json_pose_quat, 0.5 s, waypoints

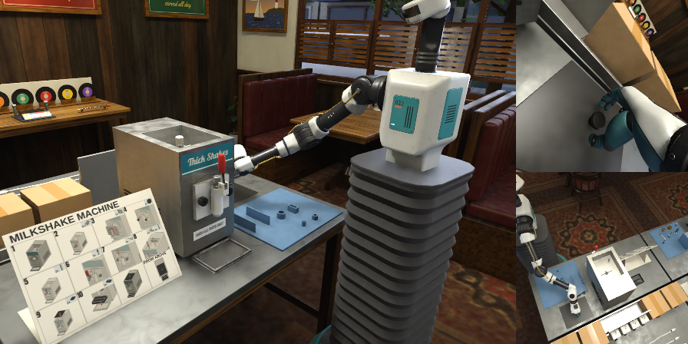R 242 -754 34, -17 -2 -99, 17 -98 0, 58, tips 15 10 124, 23 83 125, 6 83 125, -10 40 66, -21 39 60. Base. Camera 1136 622 759, -58 -73 -36, -79 61 3
{"arm": {"position": [0.242, -0.754, 0.034], "rotation": [0.005, 0.993, 0.087, -0.086], "gripper": 0.058, "thumb": [0.015, 0.010, 0.124], "index": [0.023, 0.083, 0.125], "middle": [0.006, 0.083, 0.125], "ring": [-0.010, 0.040, 0.066], "little": [-0.021, 0.039, 0.060]}, "base": [0.000, 0.000, 0.000]}

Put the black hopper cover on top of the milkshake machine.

{"arm": {"position": [0.243, -0.754, 0.033], "rotation": [0.008, 0.992, 0.090, -0.088], "gripper": 0.048, "thumb": [0.015, 0.016, 0.124], "index": [0.023, 0.078, 0.125], "middle": [0.006, 0.078, 0.125], "little": [-0.021, 0.039, 0.059]}}
